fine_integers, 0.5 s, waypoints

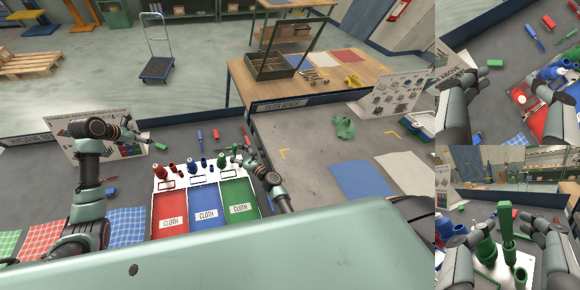R 501 -177 146, 89 42 -18, 42 -91 -2, 41, tips 0 -30 146, 12 29 147, -12 29 147. L 575 254 249, 43 -30 -85, -58 -82 0, 61, tips 0 40 145, 12 -38 146, -12 -39 146. Base. Head -10 56. Camera 123 -12 788, 55 -10 -83, -17 -99 0
50091,-17749,14635,-21615,-4587,-17941,4140,0,-2983,14550,1151,2852,14666,-1152,2883,14680,57527,25443,24923,27357,-8709,7847,6146,0,3993,14501,1152,-3846,14628,-1151,-3881,14625,0,0,0,-1733,9790

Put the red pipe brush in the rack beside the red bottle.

46324,-20904,17160,-21651,-7384,-18248,4143,0,-3017,14538,1151,2831,14704,-1151,2895,14674,57484,25434,24950,27364,-8715,7843,6172,0,4014,14502,1152,-3866,14626,-1151,-3914,14628,-1,-8,-1,-1739,9789
